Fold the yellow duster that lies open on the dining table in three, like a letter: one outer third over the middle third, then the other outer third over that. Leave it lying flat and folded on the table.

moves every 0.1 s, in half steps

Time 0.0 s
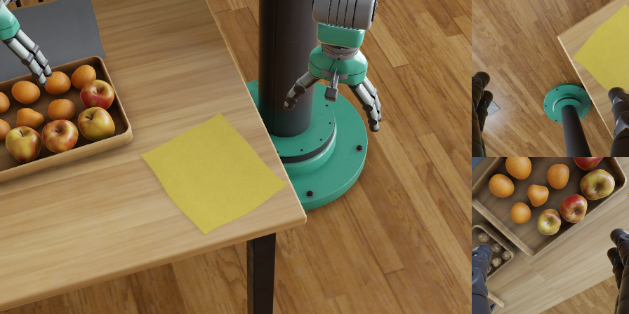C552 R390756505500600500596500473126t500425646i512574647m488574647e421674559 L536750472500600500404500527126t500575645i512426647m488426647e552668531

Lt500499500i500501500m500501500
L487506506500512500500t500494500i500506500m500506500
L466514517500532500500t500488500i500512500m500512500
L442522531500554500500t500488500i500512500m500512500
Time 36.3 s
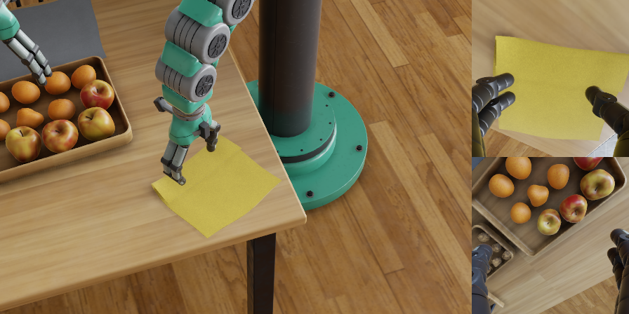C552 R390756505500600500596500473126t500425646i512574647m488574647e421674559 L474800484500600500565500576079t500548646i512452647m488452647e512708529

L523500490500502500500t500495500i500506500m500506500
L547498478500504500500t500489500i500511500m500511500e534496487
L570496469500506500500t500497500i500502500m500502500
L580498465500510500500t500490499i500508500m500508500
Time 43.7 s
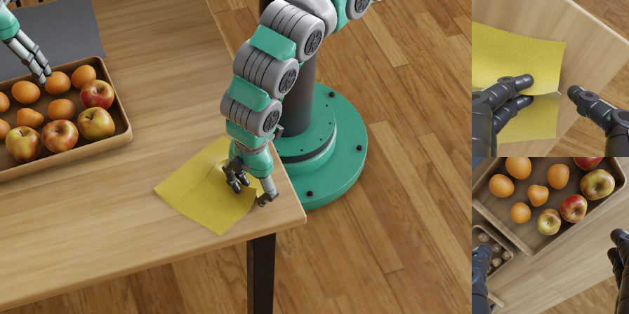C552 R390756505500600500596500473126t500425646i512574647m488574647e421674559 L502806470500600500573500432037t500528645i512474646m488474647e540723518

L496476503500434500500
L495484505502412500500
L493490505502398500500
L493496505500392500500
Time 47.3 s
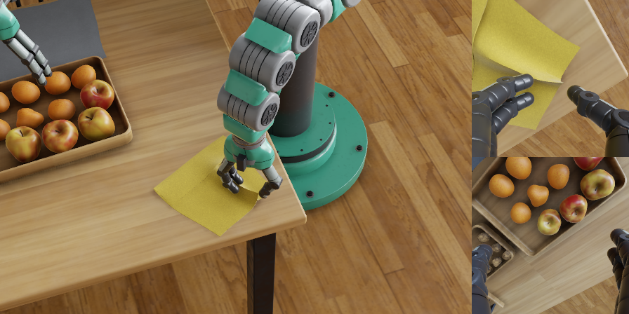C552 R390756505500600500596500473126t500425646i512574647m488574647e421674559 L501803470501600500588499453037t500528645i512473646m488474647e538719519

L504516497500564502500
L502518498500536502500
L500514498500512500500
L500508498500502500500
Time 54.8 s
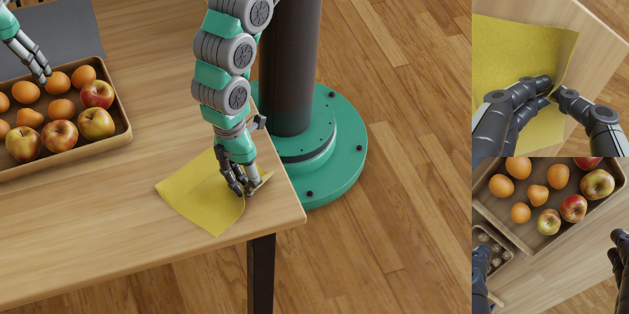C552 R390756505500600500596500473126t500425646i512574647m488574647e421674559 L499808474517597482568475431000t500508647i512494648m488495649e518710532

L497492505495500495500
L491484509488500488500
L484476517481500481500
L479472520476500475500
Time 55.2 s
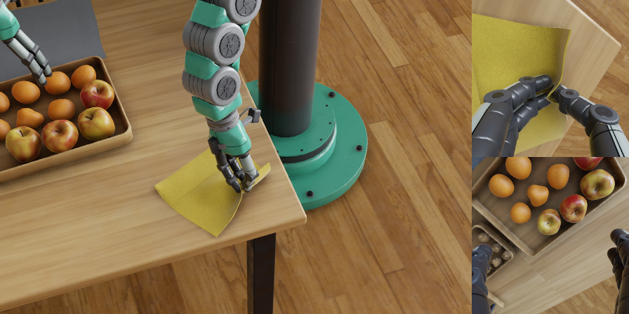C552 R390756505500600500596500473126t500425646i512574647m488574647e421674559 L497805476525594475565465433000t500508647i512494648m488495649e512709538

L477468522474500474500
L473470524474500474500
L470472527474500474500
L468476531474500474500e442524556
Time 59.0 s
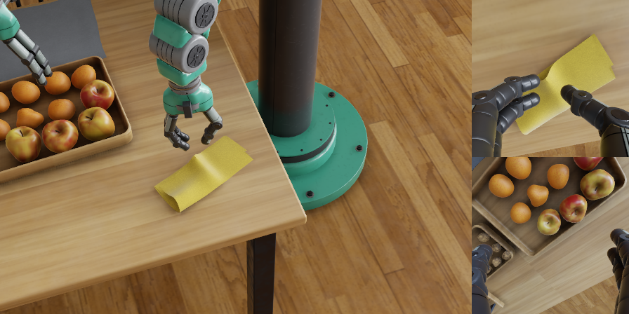C552 R390756505500600500596500473126t500425646i512574647m488574647e421674559 L474798495504600496599497515022t500520646i512481646m488481646e505698543

L509510470509398517500
L506510477503410508500
L503508483500430502500
L503504491500460500500
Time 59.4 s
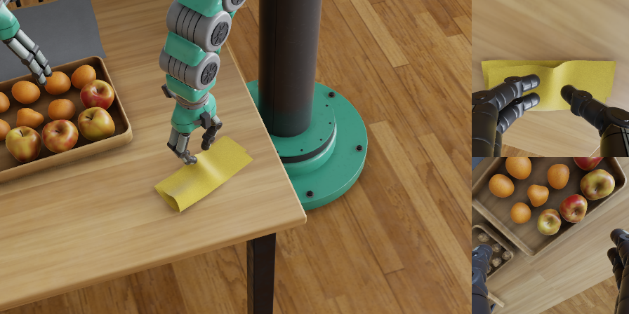C552 R390756505500600500596500473126t500425646i512574647m488574647e421674559 L475800491500600500573500568022t500520646i512481646m488481646e509700535

L502502498
hold
hold
L505508493498500500500t500506500i500495500m500494500
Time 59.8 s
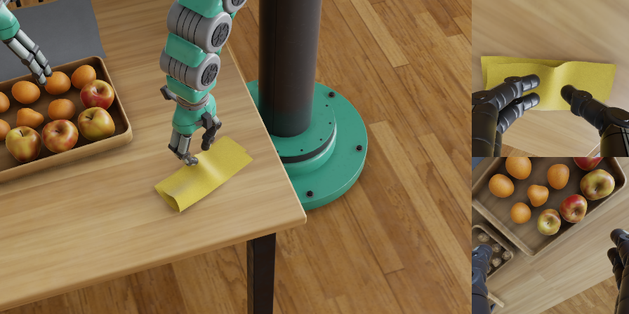C552 R390756505500600500596500473126t500425646i512574647m488574647e421674559 L475800490500600500572500570023t500520646i512480646m488481646e509700535

L510516488t500511500i500489500m500489500
L509518491t500516500i500484500m500484500
L503516495t500518500i500482500m500482500
L500518500t500518500i500481500m500481500
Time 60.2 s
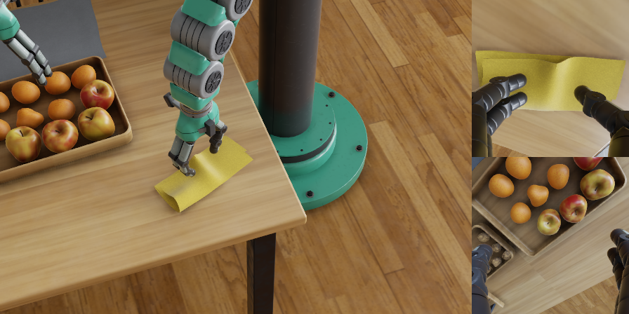C552 R390756505500600500596500473126t500425646i512574647m488574647e421674559 L477804489500600499571501570058t500538646i512463647m488463647e510702533

L500520502t500518500i500481500m500481500
L500522502t500516500i500484500m500484500
L500522500
L500520500
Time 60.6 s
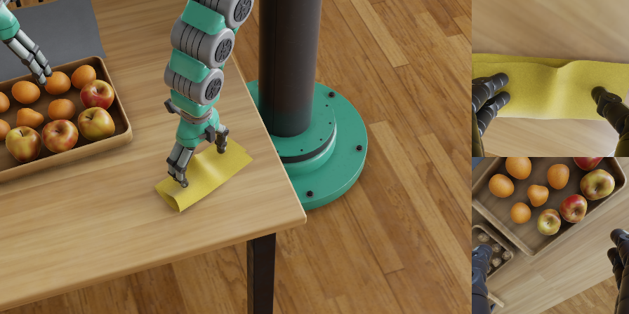C552 R390756505500600500596500473126t500425646i512574647m488574647e421674559 L477808489500600499571500570093t500556646i512446647m488446647e509705533

L500514500
hold
hold
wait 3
Lt500505499i500494500m500494500
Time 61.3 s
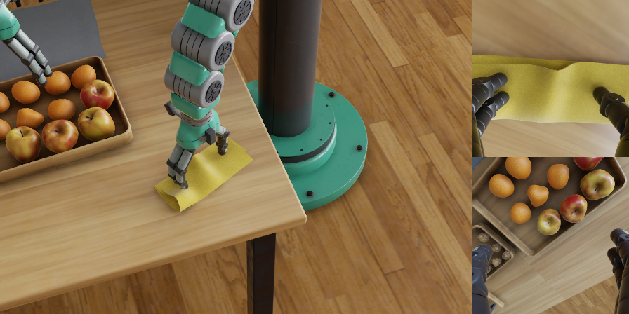C552 R390756505500600500596500473126t500425646i512574647m488574647e421674559 L477809489500600499571500570095t500557646i512445647m488445647e509706532

Lt500512499i500489500m500489500
Lt500516499i500485500m500485500
Lt500516499i500487500m500486500
Lt500508500i500491500
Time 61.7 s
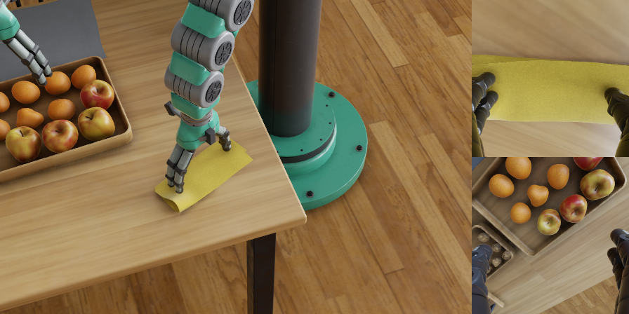C552 R390756505500600500596500473126t500425646i512574647m488574647e421674559 L477809489500600499571501570126t500573645i512430647m488430647e509706532

Lt500504500
Lt500500501i500499500
hold
Lt500499501
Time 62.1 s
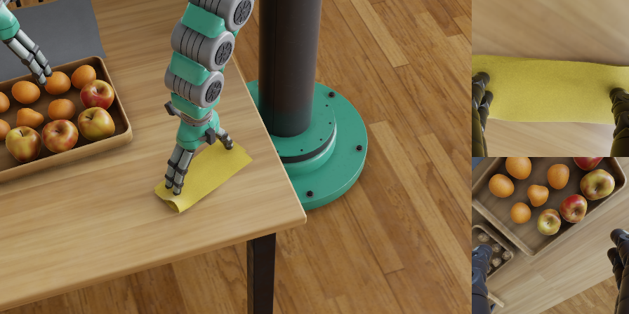C552 R390756505500600500596500473126t500425646i512574647m488574647e421674559 L477809489500600499571501570126t500576645i512426647m488426647e509706532

hold
L500502500500500502500t500498500
hold
L500496500
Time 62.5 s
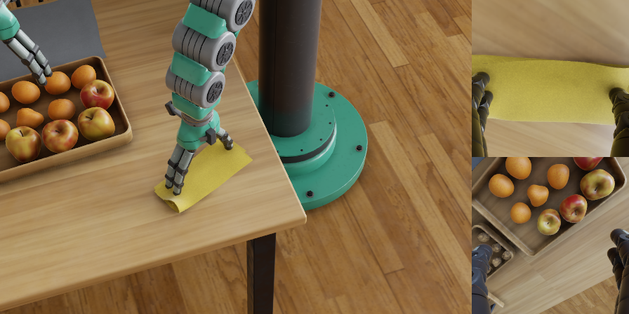C552 R390756505500600500596500473126t500425646i512574647m488574647e421674559 L477809489499600500571501570126t500575645i512426647m488426647e509706532

L500488500
L500478500
L500468500500500498500t500501500
L500466500502500498500
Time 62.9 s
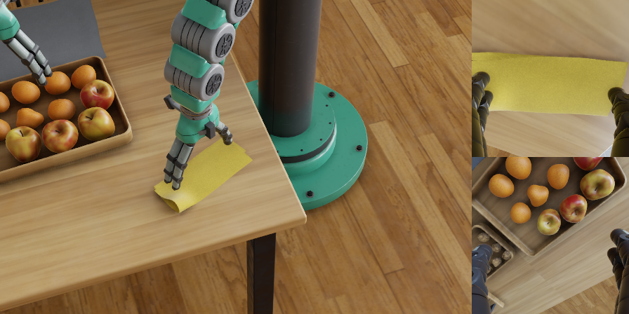C552 R390756505500600500596500473126t500425646i512574647m488574647e421674559 L477804489500600499572501570126t500575645i512426647m488426647e510703533

L500470500
L502480500
hold
hold
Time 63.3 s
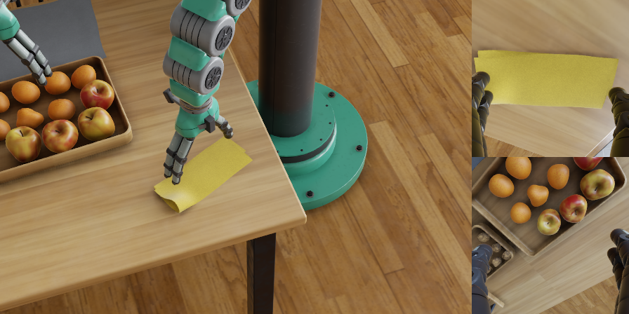C552 R390756505500600500596500473126t500425646i512574647m488574647e421674559 L477801489500600500572500570126t500575645i512426647m488426647e510701534

hold
L503502483
L507504469
L512510460
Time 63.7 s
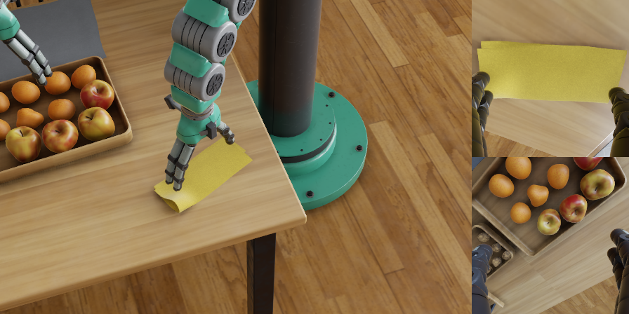C552 R390756505500600500596500473126t500425646i512574647m488574647e421674559 L478801484500600500571500570126t500575645i512426647m488426647e511703531

L512514462
L511518468
L505522479
L502528490
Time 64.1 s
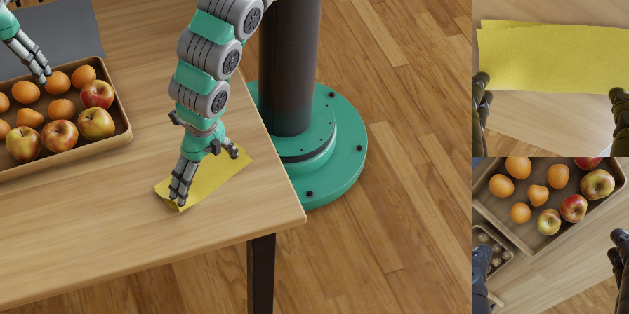C552 R390756505500600500596500473126t500425646i512574647m488574647e421674559 L480805479500600500571500570126t500575645i512426647m488426647e513709525

L502528498
L500522500
L500514500
L500508500
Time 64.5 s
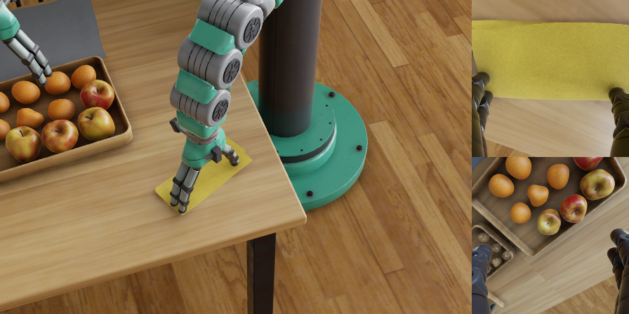C552 R390756505500600500596500473126t500425646i512574647m488574647e421674559 L480810478500600500571500570126t500575645i512426647m488426647e513712524

hold
hold
L500500500
L500490500
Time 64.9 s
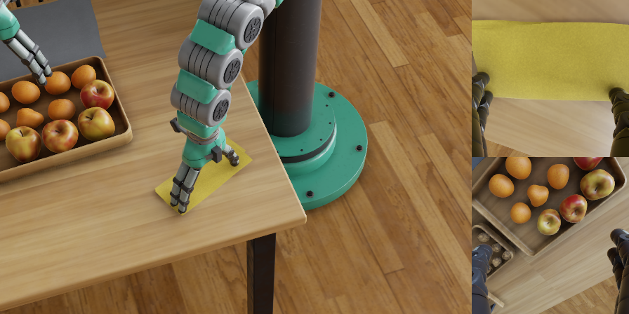C552 R390756505500600500596500473126t500425646i512574647m488574647e421674559 L480810478500600500571500570126t500575645i512426647m488426647e513712525

L500476502
L497460509
L495452517
L494450525
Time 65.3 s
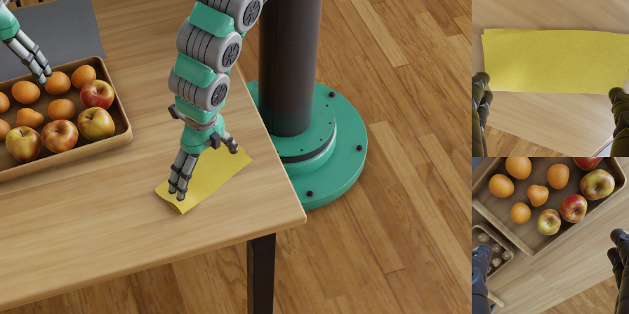C552 R390756505500600500596500473126t500425646i512574647m488574647e421674559 L479801481500600500571500570126t500575645i512426647m488426647e513706527

L494452527
L497468517
L499490506
hold
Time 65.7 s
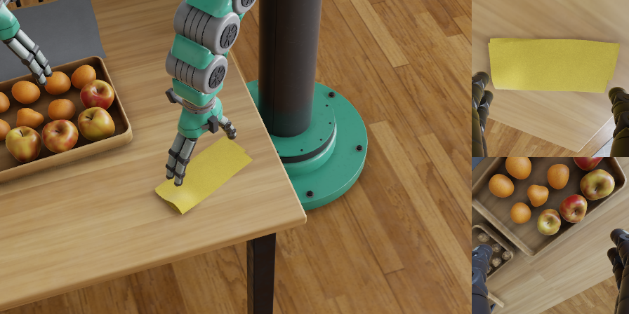C552 R390756505500600500596500473126t500425646i512574647m488574647e421674559 L479795484500600500571500570126t500575645i512426647m488426647e513699531

hold
L505518491
L511532480
L515542477
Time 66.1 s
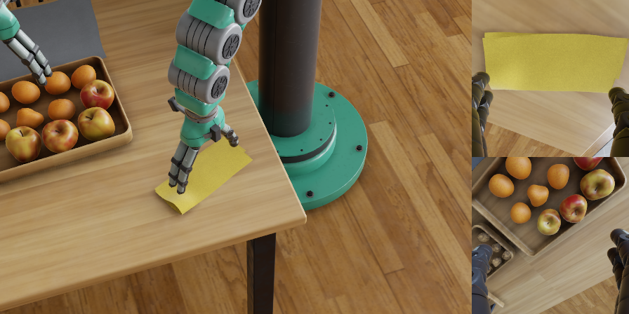C552 R390756505500600500596500473126t500425646i512574647m488574647e421674559 L480800482500600501571499570126t500575645i512426647m488426647e513703529

L513542480
L508540487
L503536493
L502528500
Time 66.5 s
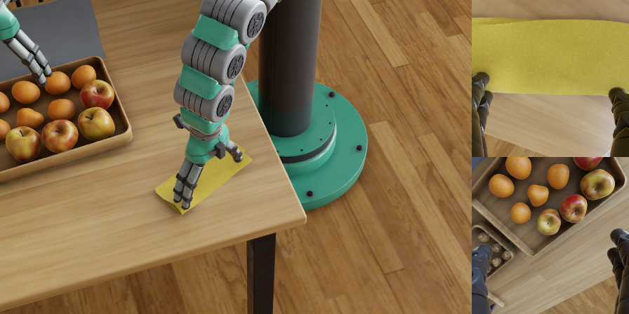C552 R390756505500600500596500473126t500425646i512574647m488574647e421674559 L482808479500600500571500570126t500575645i512426647m488426647e514709525

L502518502
L500508500
L500504500
hold
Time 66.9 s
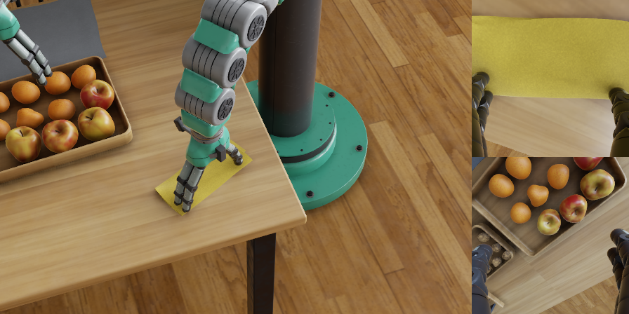C552 R390756505500600500596500473126t500425646i512574647m488574647e421674559 L482810479500600500572500570126t500575645i512426647m488426647e514711525

hold
L498502502
Li500501500
L496502503
hold
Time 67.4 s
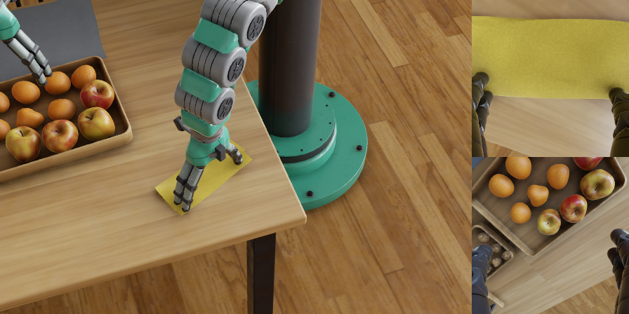C552 R390756505500600500596500473126t500425646i512574647m488574647e421674559 L481810480500600500571500570126t500576645i512425646m488426647e514710525

Lt500499500
L500500500
L500490500
L498476502
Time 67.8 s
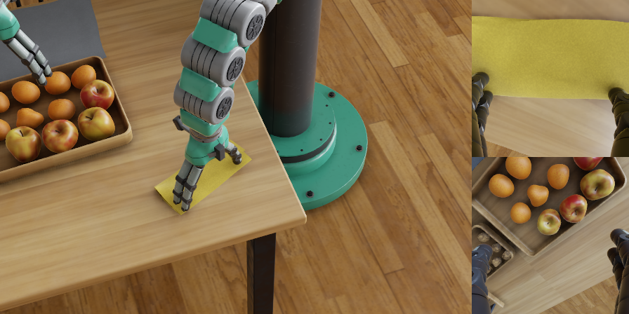C552 R390756505500600500596500473126t500425646i512574647m488574647e421674559 L481809480500600500571500570126t500575645i512426646m488426647e514710526

L495460507
L492450513
L489446520
L487450522
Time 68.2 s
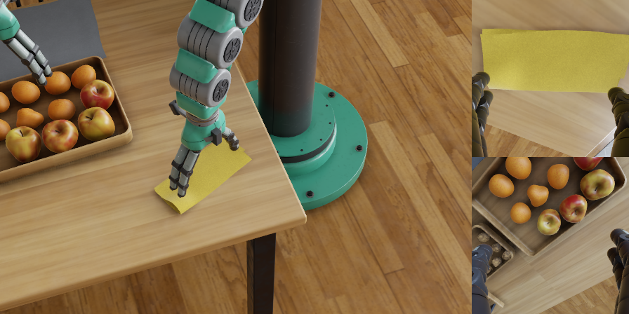C552 R390756505500600500596500473126t500425646i512574647m488574647e421674559 L480799482500600500571500570126t500575645i512426646m488426647e513703529

L492470515
hold
hold
hold
